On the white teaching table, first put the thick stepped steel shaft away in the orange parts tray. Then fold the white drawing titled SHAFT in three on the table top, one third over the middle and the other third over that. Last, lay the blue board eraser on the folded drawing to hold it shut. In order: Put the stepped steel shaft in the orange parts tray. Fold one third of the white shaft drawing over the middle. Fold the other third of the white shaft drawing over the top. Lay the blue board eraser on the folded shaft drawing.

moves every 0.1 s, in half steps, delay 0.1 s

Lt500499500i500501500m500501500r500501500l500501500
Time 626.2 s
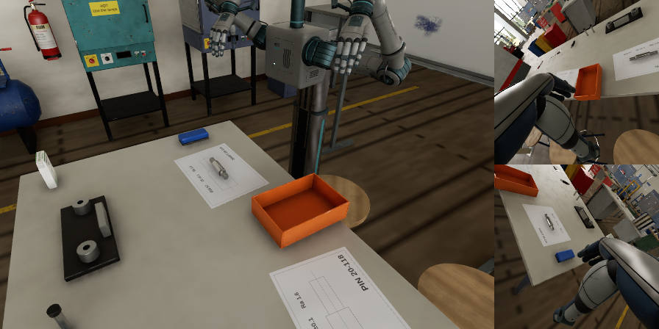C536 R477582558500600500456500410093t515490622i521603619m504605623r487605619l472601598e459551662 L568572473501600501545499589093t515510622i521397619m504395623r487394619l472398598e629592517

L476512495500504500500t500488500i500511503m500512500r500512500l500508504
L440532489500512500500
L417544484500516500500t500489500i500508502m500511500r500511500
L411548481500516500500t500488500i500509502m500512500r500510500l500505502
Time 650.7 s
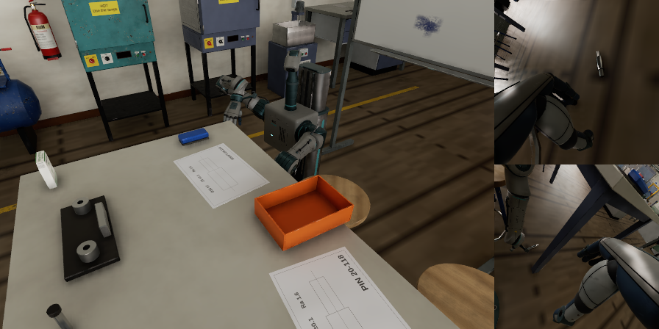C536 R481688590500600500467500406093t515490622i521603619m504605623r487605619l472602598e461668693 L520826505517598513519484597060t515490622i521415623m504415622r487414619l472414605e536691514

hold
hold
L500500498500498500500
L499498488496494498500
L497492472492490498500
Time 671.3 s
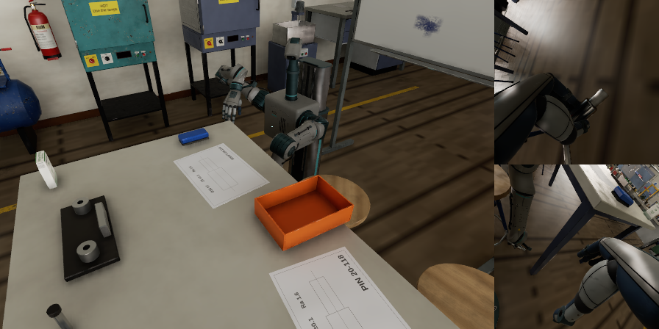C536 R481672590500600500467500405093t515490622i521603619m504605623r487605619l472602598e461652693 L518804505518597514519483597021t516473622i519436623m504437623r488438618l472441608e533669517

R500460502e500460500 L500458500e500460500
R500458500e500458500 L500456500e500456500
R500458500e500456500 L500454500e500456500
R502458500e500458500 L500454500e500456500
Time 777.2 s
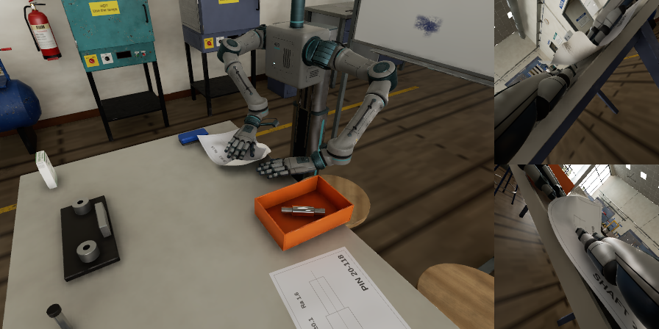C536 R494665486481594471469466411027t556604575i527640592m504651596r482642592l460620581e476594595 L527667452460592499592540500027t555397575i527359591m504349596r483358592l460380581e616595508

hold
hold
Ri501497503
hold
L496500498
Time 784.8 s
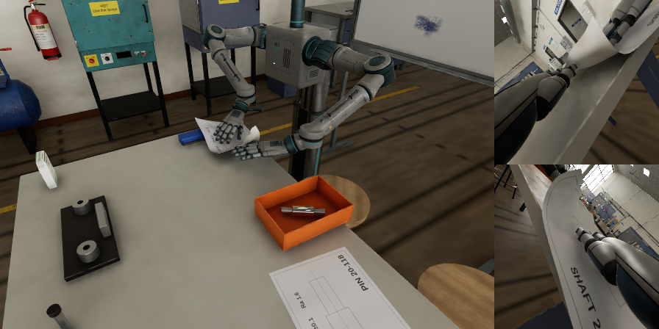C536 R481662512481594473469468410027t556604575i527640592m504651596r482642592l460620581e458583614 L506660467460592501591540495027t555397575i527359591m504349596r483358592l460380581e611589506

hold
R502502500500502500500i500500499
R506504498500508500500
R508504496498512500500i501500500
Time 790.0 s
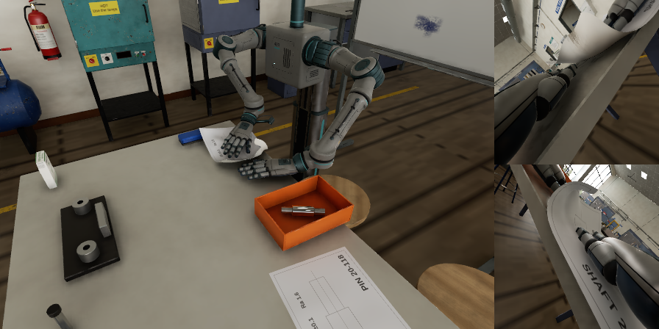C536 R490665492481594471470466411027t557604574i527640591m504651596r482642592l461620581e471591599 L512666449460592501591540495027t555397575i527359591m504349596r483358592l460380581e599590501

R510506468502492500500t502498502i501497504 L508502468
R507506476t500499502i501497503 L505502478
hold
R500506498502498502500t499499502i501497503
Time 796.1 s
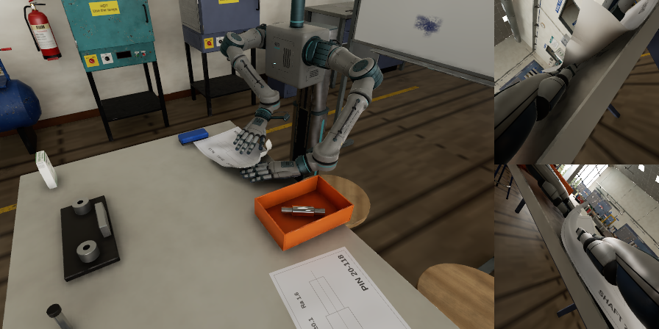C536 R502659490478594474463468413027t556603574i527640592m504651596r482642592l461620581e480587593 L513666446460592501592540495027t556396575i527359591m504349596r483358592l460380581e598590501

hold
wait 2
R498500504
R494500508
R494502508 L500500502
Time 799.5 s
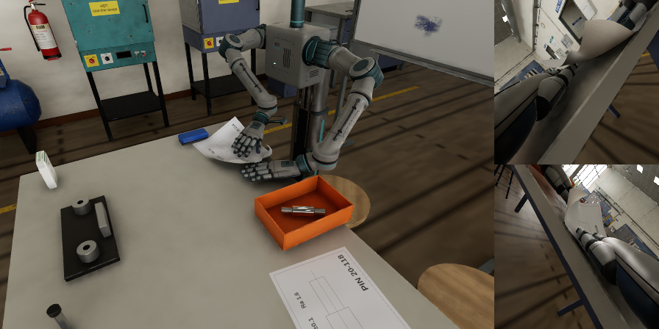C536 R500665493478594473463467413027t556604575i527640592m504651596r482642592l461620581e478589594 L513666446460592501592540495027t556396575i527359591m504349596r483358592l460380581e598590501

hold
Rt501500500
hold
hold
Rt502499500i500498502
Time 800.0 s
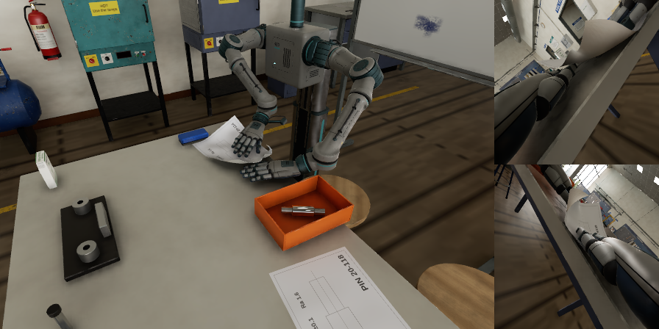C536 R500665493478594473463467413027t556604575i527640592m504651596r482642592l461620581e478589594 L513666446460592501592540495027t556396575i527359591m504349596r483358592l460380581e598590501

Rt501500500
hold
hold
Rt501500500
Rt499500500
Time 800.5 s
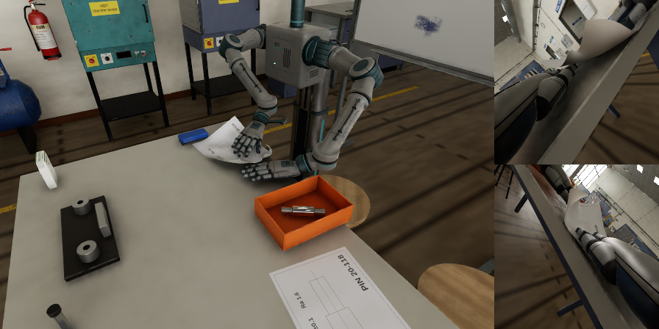C536 R500665493478594473463467413027t557604574i527640592m504651596r482642592l461620581e478589594 L513666446460592501592540495027t556396575i527359591m504349596r483358592l460380581e598590501

R500502500502500498500
R500504500
R500506500i500498503
R502508496502502500500
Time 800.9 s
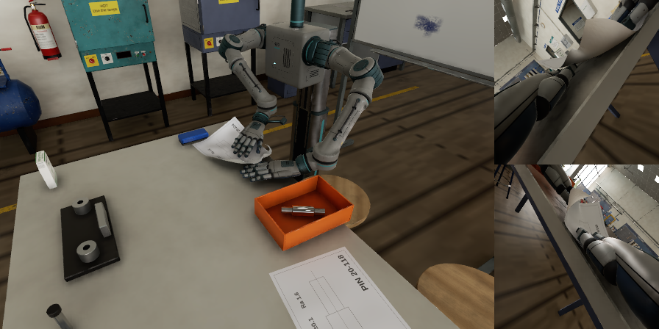C536 R500665493479594474463467413027t556604574i527641591m504651596r482642592l461620581e478589594 L513666446460592501592540495027t556396575i527359591m504349596r483358592l460380581e598590501

R504508492
R507506488 L500494502500496500500
R509506486i500497504 L502482508500490500500
R508506490i500496504m500499501 L499476514502490500500
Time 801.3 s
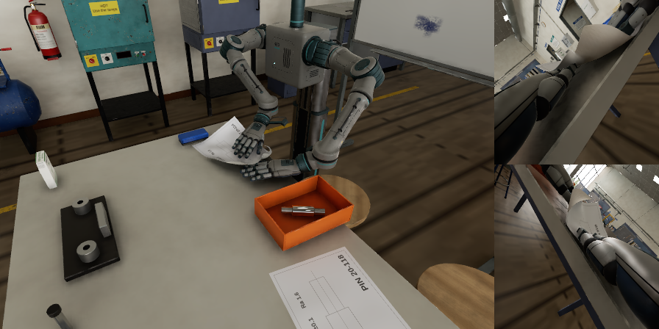C536 R501666491478594473462467414027t555604574i526641591m504651595r482642592l461620581e480590593 L513665447460592499592540497027t556396575i527359591m504349596r483358592l460380581e599589501

Rt501499501 L495476518
Rm500498502 L489482521
Ri501496505m501497502 L485488523
Rm501497503 L485492523
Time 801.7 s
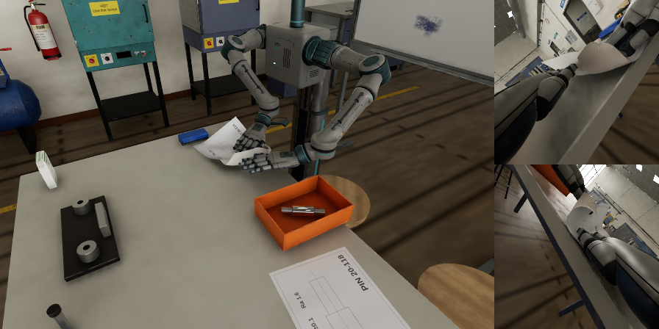C536 R502666490478594473462467414027t555604574i526641591m504651595r482642592l461620581e481590592 L512660451460592499592540501027t556396575i527359591m504349596r483358592l460380581e606588503

Rt501499502 L485496523
Ri501496505m500497504 L487500515
Rt502499501i502495505 L494500506
hold
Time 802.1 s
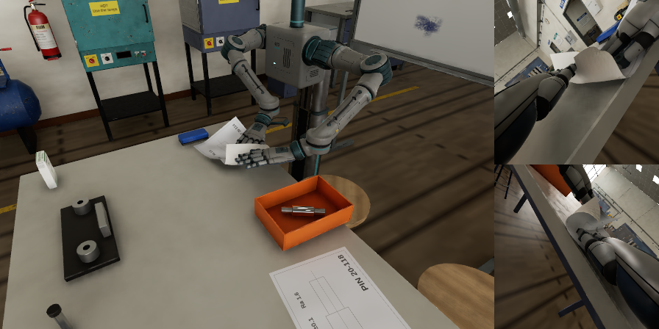C536 R502665490478594473462467414026t555604575i526641592m504650596r482642592l461620581e481590592 L509659455460592499592540501027t556396575i527359591m504349596r483358592l460380581e607588504

L500502498
Rt502499501
Rt503498500
hold
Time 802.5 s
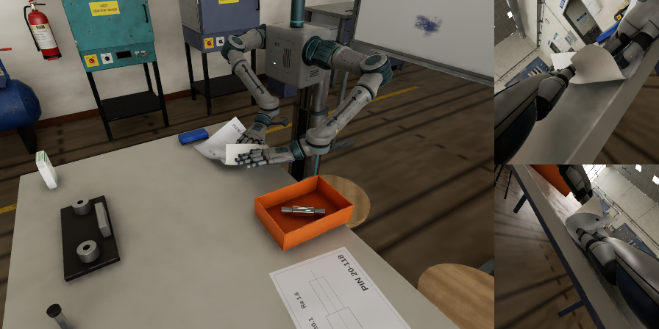C536 R502665490478594473462466414026t556604575i527640592m505650597r482642592l461620581e481590592 L509659455460592499592540501027t556396575i527359591m504349596r483358592l460380581e607588504

Rt501499500i501496505
Rt500500501 L500502498
hold
Rm499497504 L498502498
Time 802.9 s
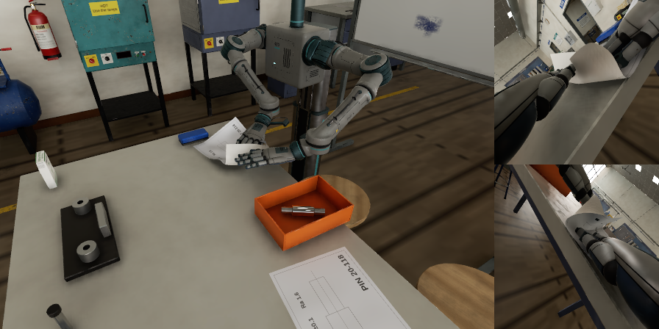C536 R502665490478594473462466414027t557603574i526640592m505650597r482642592l461620581e481590592 L509659455460592499592540501027t556396575i527359591m504349596r483358592l460380581e607588504

Ri502496505 L498502498
hold
Rt499500501
hold
hold
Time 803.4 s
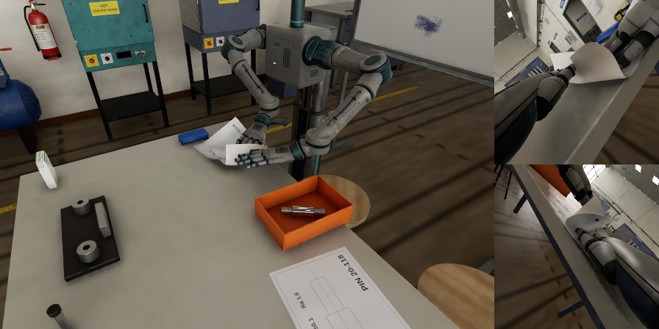C536 R502665490478594473462466414027t557603575i526640593m504650597r482642592l461620581e481590592 L509659455460592499592540501027t556396575i527359591m504349596r483358592l460380581e607587504

L496506504
Rt499500500 L492508510
Rt500499500 L491512512
Rt498500500i503496504 L491514512
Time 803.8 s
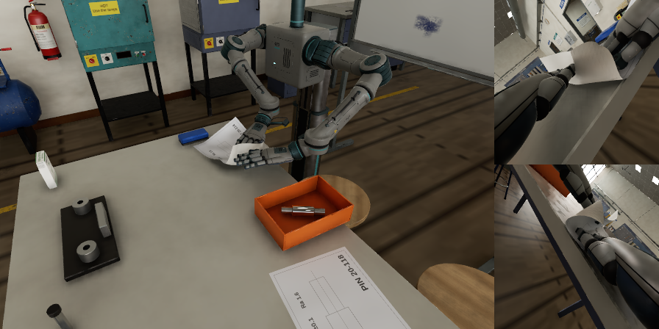C536 R502665490478594473462466414027t557604574i526640593m504650597r482642592l461620581e481590592 L508660456460592499592540501027t556396575i527359591m504349596r483358592l460380581e607588504

L494516506
L498516502t499500500
L500514500
Rt498501501
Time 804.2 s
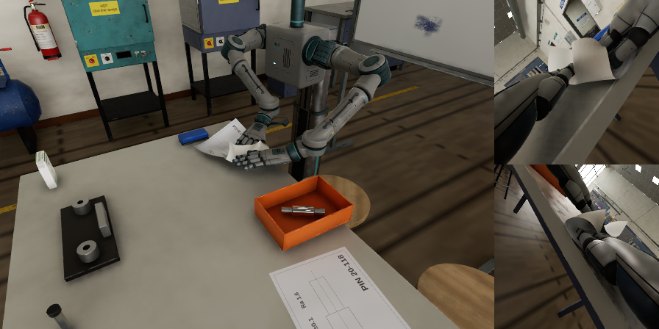C536 R502665490478594473462466414027t556603574i527640592m505650597r482642592l461620581e481590592 L507663458460592499592540501026t555395574i527359591m504349596r483358592l460380581e606588503

hold
Lt501500500
hold
Rt500499500
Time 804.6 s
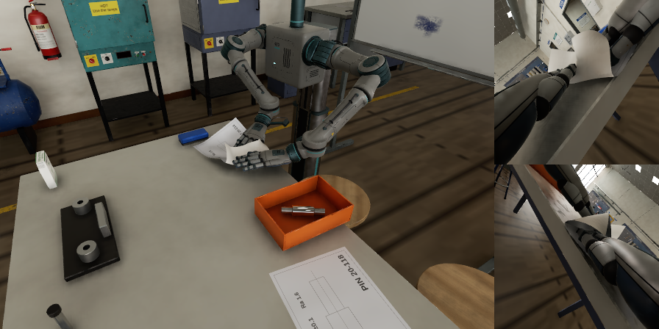C536 R502665490478594473462466414026t555604575i527640592m505650597r482642592l461620581e481590592 L507663458460592499592540501027t555396574i527359591m504349596r483358592l460380581e606588503

Rt501500500
Rt500500501 L500500498
Rm499498503 L498494502
L496486506500502498500
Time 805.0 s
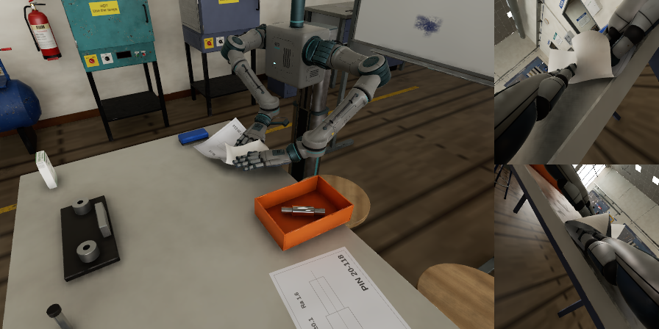C536 R502665490478594473462466414026t555604575i527640592m505650597r482642592l461620581e481590592 L507663458460592499592540501027t556396574i527359591m504349596r483358592l460380581e606588503

Rt499500500i502497504 L493480512504502494500
Rt501500500m499498502 L493480516506500490500
Rm499499501 L491480518506500490500
Ri502497503 L491480516508500490500
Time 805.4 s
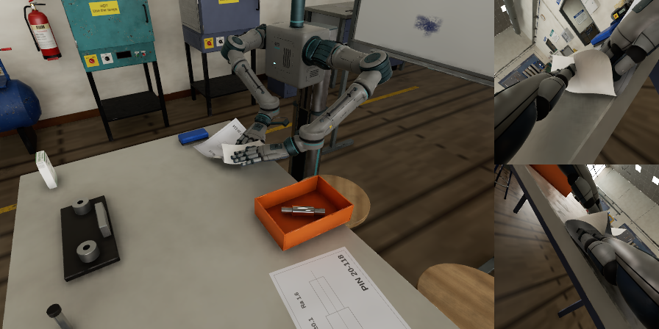C536 R502665490478594473462466414026t555604574i527640592m504650597r482642592l461620581e481590592 L506659461464593502593536501027t556396574i527359591m504349596r483358592l460380581e606586504

Ri502498502 L491480518509500488500
Ri502497503 L491480518509500486500
Ri502496504m499498501 L491482518509500486500
L489486519511502487500
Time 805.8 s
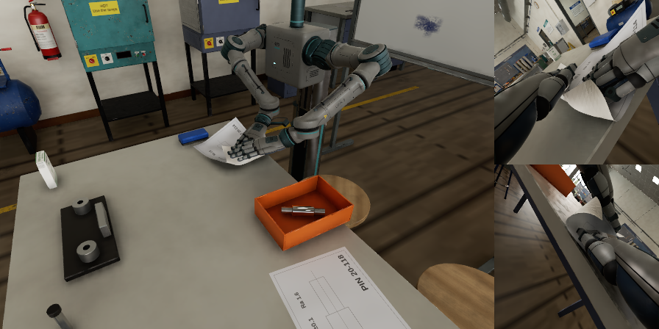C536 R502666490478594473462466414027t555604574i527641592m504650596r482642592l461620581e481590592 L504654465473596508596527504027t556396574i527359591m504349596r483358592l460380581e604579504

Rm499497502 L487490519508502490500
L487496519504500494500
Rm500496504 L491500514
Ri502496505m500497504
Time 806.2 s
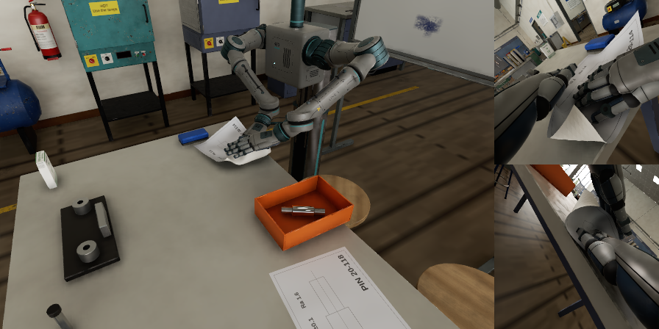C536 R502666490478594473462466414026t556604574i527640591m504650596r482642592l461620581e481590592 L502652470479597512598521505027t556396574i527359591m504349596r483358592l460380581e600573504

hold
Rm500497504
Rm500496504
Rm500497504 L500500496
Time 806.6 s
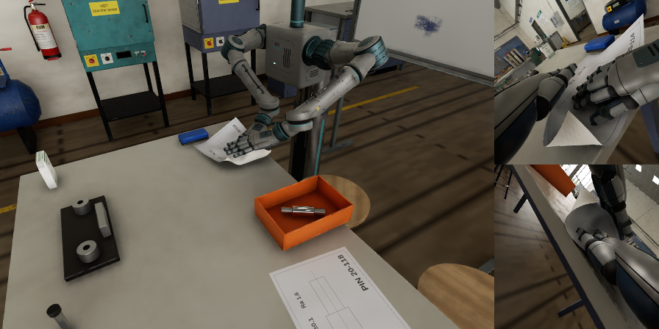C536 R502665490478594473462466414026t556604574i527640592m504650596r482642592l461620581e481590592 L502652470479597512598521505027t556396574i527359591m504349596r483358592l460380581e599573504

Ri501496505 L509486478500500502500
Rm500497505 L520472459498500504500
Rt500499501 L529470443496500508500
L535478438494500510500
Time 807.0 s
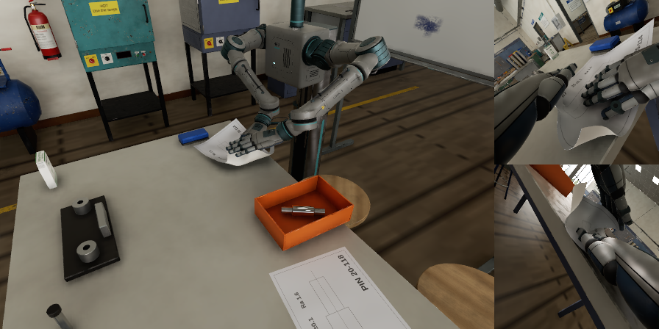C536 R502665490478594473462466414026t556604574i527640592m504650597r482642592l461620581e481590592 L505648464477597511597523504027t556396574i527359591m504349596r483358592l460380581e601573504

Ri501496504m500497503 L541492436491500512500
Rm500498502 L545504438491500512500
Ri501496504m500499501 L547518442491498512500
L547528448491498512500
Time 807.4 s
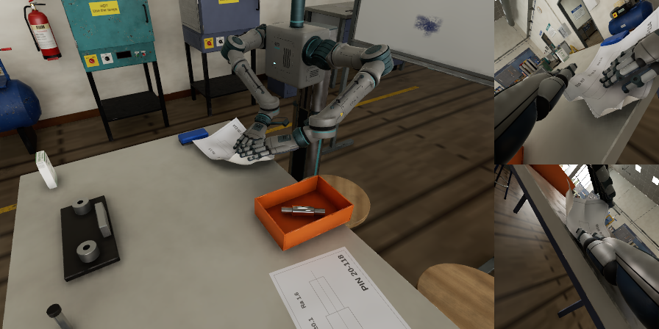C536 R502665490478594473462466414026t555604575i527640592m504649598r482642592l461620581e481590592 L514647451468595505595532502027t556396574i527359591m504349596r483358592l460380581e606580505

Rm500499501 L542538456494500510500
Rt501500500m500499501 L536546466496500508500
Rm500498501 L521554479496498504500
Rm500497502 L508558490496498502500
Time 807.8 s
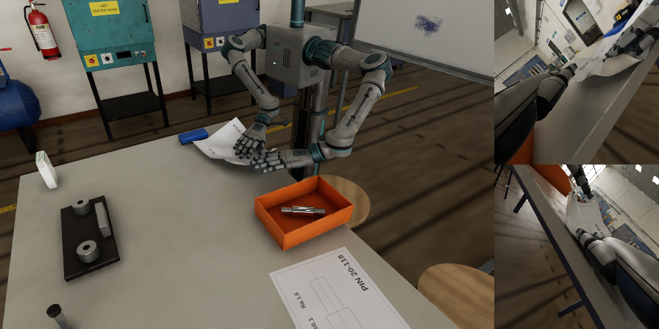C536 R502665490478594473462466414026t555604574i527640592m504650597r482642592l461620581e481590592 L523655442462592501592538501027t556396574i527359591m504349596r483358592l460380581e607586504

L496554504498500502500
L487544513498500502500
Ri500496505 L477526521
Rm501498503 L473512525
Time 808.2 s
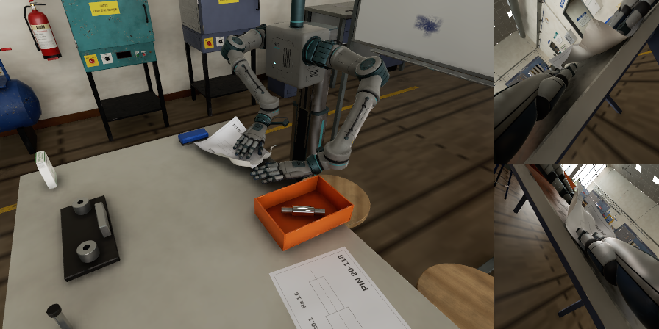C536 R502665490478594473462466414026t556604574i527640592m504649597r482642592l461620581e481590592 L521666444460592499592540500027t556396574i527359591m504349596r483358592l460380581e604589503

L479504519
Ri501495505
hold
Rt499500500
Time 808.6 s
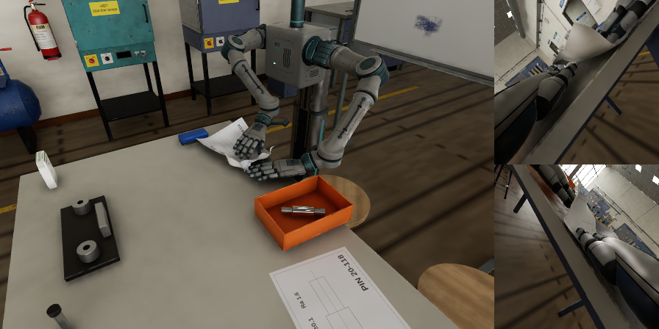C536 R502665490478594473462466414026t556604574i527640592m504649597r482642592l461620581e481590592 L518666447460592499592540500027t556396574i527359591m504349596r483358592l460380581e604589503

hold
hold
hold
Rm502498503
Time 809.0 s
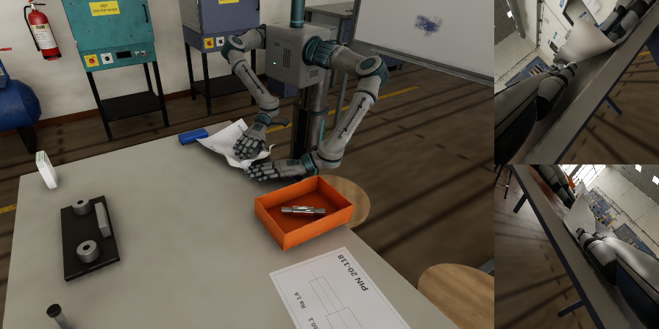C536 R502665490478594473462466414026t556604574i527640592m504649597r482642592l461620581e481590592 L518666447460592499592540500027t556396574i527359591m504349596r483358592l460380581e604589503

Rt500500501
hold
Rm501498502
hold
Rt500499500
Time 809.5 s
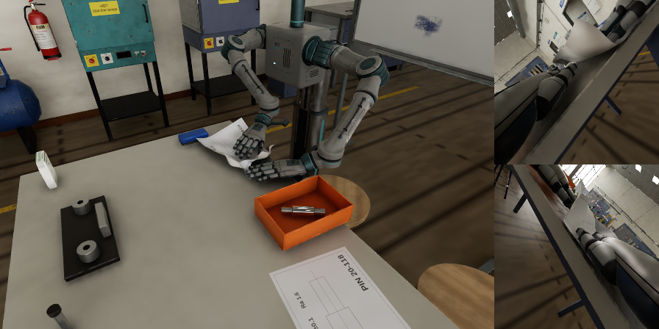C536 R502665490478594473462466414026t556604575i527640592m505650597r482642592l461620581e481590592 L518666447460592499592540500027t556396574i527359591m504349596r483358592l460380581e604589503

hold
Rt499500500i501496506
L506500494502494500500
L515500487502484500500
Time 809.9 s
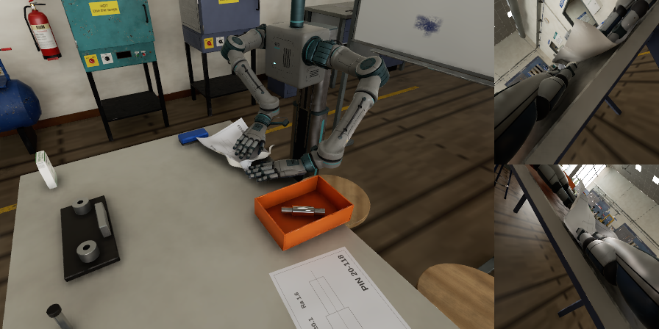C536 R502665490478594473462466414027t556603574i527640592m505650597r482642592l461620581e481590592 L518666447460592499592540500027t556396574i527359591m504349596r483358592l460380581e604589503

Ri501496505 L519502481500480500500
L521502481500478500500
Ri501497504m501499502 L515502487500484500500
hold
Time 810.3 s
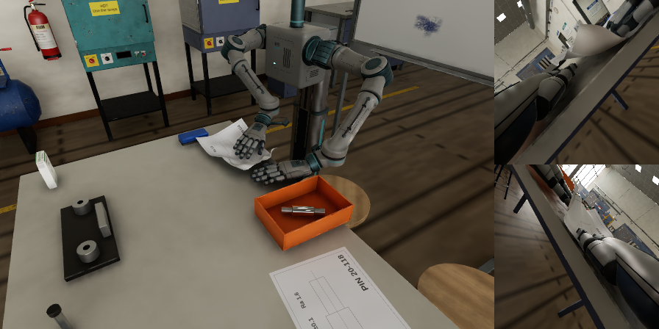C536 R502665490478594473462466414026t555604574i527640593m505649597r482642592l461620581e481590592 L522666444461592494591540514027t556396574i527359591m504349596r483358592l460380581e609590505

Ri502497503 L500502498500498500500
Rt500499500m500499502
Rm500500501
hold
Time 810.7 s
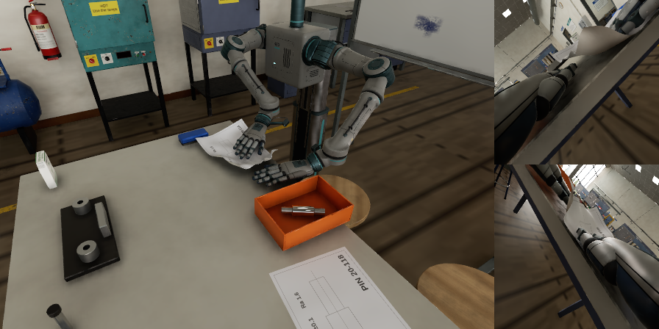C536 R502665490478594473462466414026t555604574i527640592m505650597r482642592l461620581e481590592 L523666443461592492590540516027t556396574i527359591m504349596r483358592l460380581e611591505

Rt498501501i502497503m499500500
Rt498501501i502497503
Rt496501501i502497503m499500500
Rt497500500
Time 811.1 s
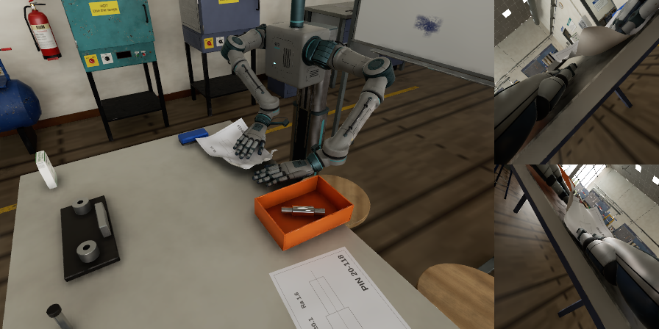C536 R502665490478594473462466414027t554604574i527641592m505650597r482642592l461620581e481590592 L523666443461592492590540516027t556396574i527359591m504349596r483358592l460380581e611591505

Ri502496503m499500500
Rt497501501i501495504
Rt496501501
Ri501494506m500499500
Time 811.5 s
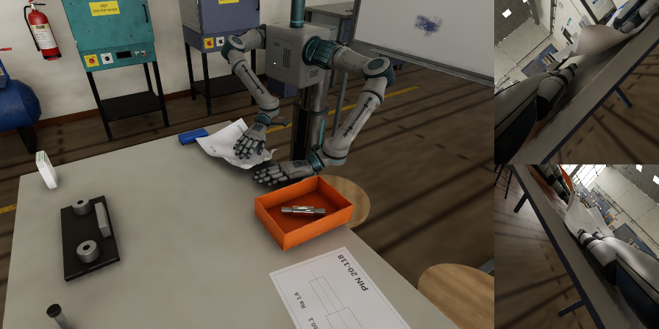C536 R502666490478594473462467414027t552604574i527641591m504651596r482642592l461620581e481590592 L523666443461592492590540516027t556396574i527359591m504349596r483358592l460380581e611591505

Rt499500501i501495506m500499500
Rt500500501m500499500
Ri501495507m500497501
Rt501499500i501494507m500497502
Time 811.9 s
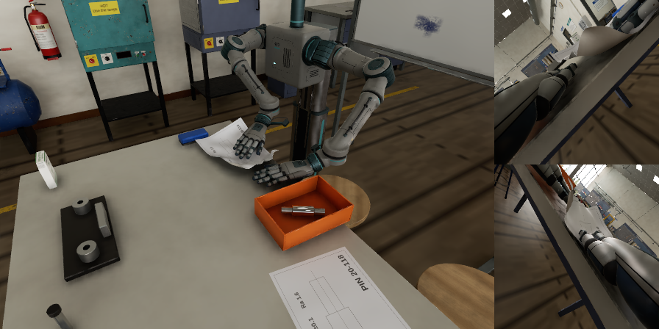C536 R502666490478594473462467414025t550605575i527640591m504651596r482642592l461620581e481590592 L523666443461592492590540516027t556396574i527359591m504349596r483358592l460380581e611591505

Ri501493507m500497503
Ri501494507m500496504
Rt499500500i501493507m500496504
Rm500496504
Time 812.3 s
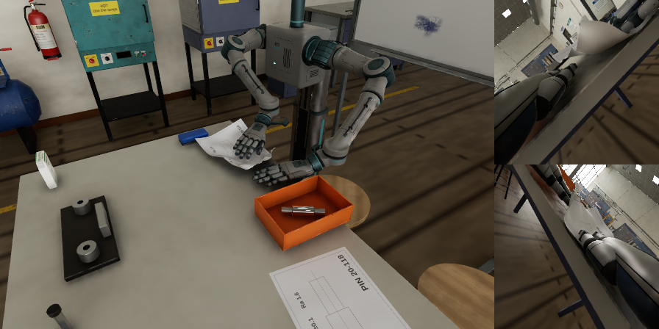C536 R502665490478594473462466414025t550605575i527640592m504649597r482642592l461620581e481590592 L523666443461592492590540516027t556396574i527359591m504349596r483358592l460380581e611591505

Rt499501500i501494507m500497504
Ri501495506m500497504
Rm500497505
Rt502499499
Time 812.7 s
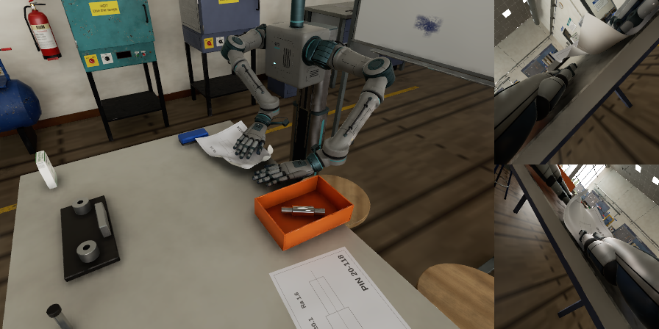C536 R502665490478594473462466414023t549606574i527639593m504648598r482642592l461620581e481590592 L523666443461592492590540516027t556396574i527359591m504349596r483358592l460380581e611591505

Rt504499499m500498503
Rm500499502
Rt504499500i501495505
Rt504499501
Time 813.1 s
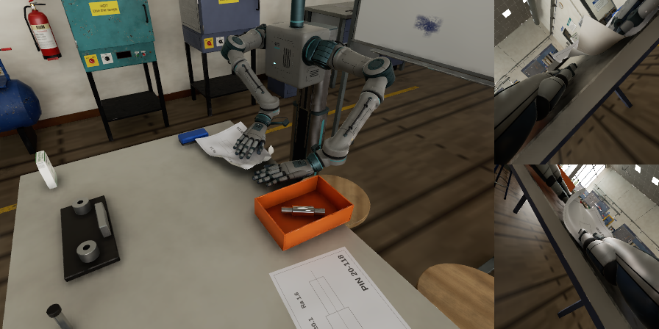C536 R502665490478594473462466414024t552605574i527640593m504649598r482642592l461620581e481590592 L523666443461592492590540516027t556396574i527359591m504349596r483358592l460380581e611591505

Rt502499501m500499501
Rt502499501i500496505
hold
Rt502499500m500499500
